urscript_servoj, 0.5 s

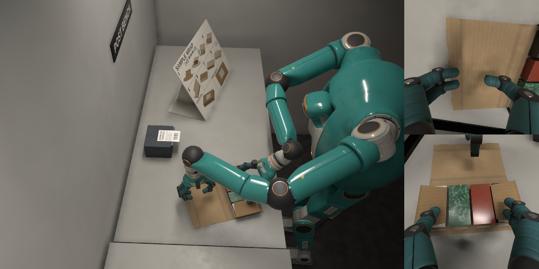R joints 86 -6 -86 85 -147 82 1, 374 240 42, 60 22 -77, 40 -92 5, 118, tips 0 -68 146, 12 67 147, -12 67 146. L joints 66 50 -54 67 -102 89 -128, 545 302 29, -5 -3 -100, -90 -42 6, 40, tips 0 29 130, 12 -28 131, -12 -28 130. Torso joints 485. Base. Camera 421 989 1141, 11 -66 -74, -99 -17 1
servoj([1.5019, -0.0967, -1.5059, 1.4799, -2.5579, 1.4341, 0.0094]) # right
rq_move(16) # right
set_thumb([0.000, -0.068, 0.146]) # right
set_index([0.012, 0.067, 0.147]) # right
set_middle([-0.012, 0.067, 0.146]) # right
servoj([1.1496, 0.8747, -0.9439, 1.1674, -1.7886, 1.5551, -2.2373]) # left
rq_move(174) # left
set_thumb([0.000, 0.029, 0.130]) # left
set_index([0.012, -0.028, 0.131]) # left
set_middle([-0.012, -0.028, 0.130]) # left
set_torso([0.485])
set_base([0.000, 0.000, 0.0000])

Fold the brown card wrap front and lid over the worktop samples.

servoj([1.4993, -0.0990, -1.5106, 1.4745, -2.5603, 1.4302, 0.0095]) # right
rq_move(17) # right
set_middle([-0.012, 0.066, 0.147]) # right
servoj([1.1251, 0.9567, -0.9295, 1.0686, -1.7474, 1.5371, -2.4138]) # left
set_thumb([0.000, 0.030, 0.129]) # left
set_index([0.012, -0.027, 0.131]) # left
set_middle([-0.012, -0.027, 0.130]) # left
set_base([0.000, 0.000, 0.0001])
